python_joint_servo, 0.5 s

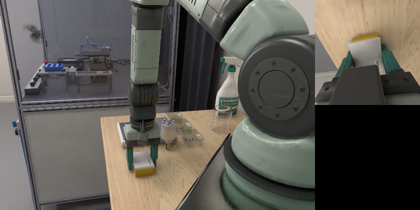R joints 25 55 -3 118 16 8 3, 354 -211 21, 0 0 -100, -71 -71 0, 60. Camera 4 327 465, 46 -81 -37, -86 -50 4
arm.servo_j([0.432, 0.955, -0.047, 2.060, 0.280, 0.137, 0.045])
arm.gripper.move(0.060)

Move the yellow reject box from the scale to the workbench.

arm.servo_j([0.434, 0.959, -0.045, 2.058, 0.280, 0.133, 0.045])
arm.gripper.move(0.094)
